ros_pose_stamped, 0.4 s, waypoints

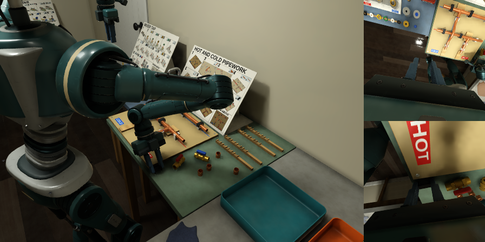R 202 -241 18, -14 -42 -90, 95 -32 0, 30. L 444 151 363, 0 0 -100, -40 -92 0, 30. Base. Camera -301 -658 683, 70 43 -58, 53 -85 1
right_pose: {position: {x: 0.2022, y: -0.2415, z: 0.0179}, orientation: {x: 0.791, y: 0.569, z: -0.184, w: 0.130}}
right_gripper: {position: 0.0300}
left_pose: {position: {x: 0.4438, y: 0.1509, z: 0.3630}, orientation: {x: -0.979, y: 0.204, z: -0.001, w: 0.000}}
left_gripper: {position: 0.0303}
base: {forward: 0.0000, left: 0.0000, turn_left: 0.000}

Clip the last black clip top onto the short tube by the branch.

right_pose: {position: {x: 0.2131, y: -0.2381, z: 0.0436}, orientation: {x: 0.792, y: 0.567, z: -0.184, w: 0.130}}
right_gripper: {position: 0.0001}
left_pose: {position: {x: 0.4437, y: 0.1509, z: 0.3630}, orientation: {x: -0.979, y: 0.204, z: -0.001, w: 0.000}}
